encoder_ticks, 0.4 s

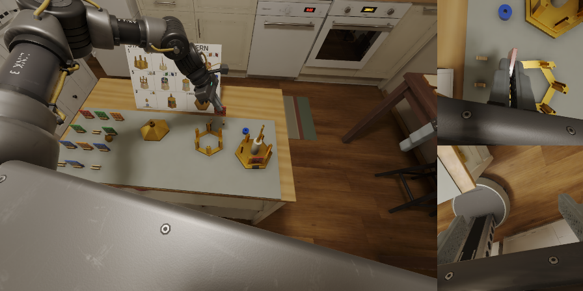R joints -26 135 30 127 -61 28 157, 404 -377 367, 0 0 -100, 0 -100 0, 110. L joints 95 30 -113 89 -44 17 -114, 582 138 172, 2 -47 -88, -100 -5 0, 4. Torso joints 807. Base. Head 15 59. Camera 116 17 687, 49 13 -86, 26 -97 0
1752,3584,2389,3497,1359,2364,3833,110,3123,2392,758,3059,1552,2241,751,4,807,0,0,2048,2218,2722

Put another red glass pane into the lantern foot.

1752,3584,2389,3497,1359,2365,3832,110,3128,2176,711,2878,1537,2418,552,0,807,0,0,2048,2216,2722
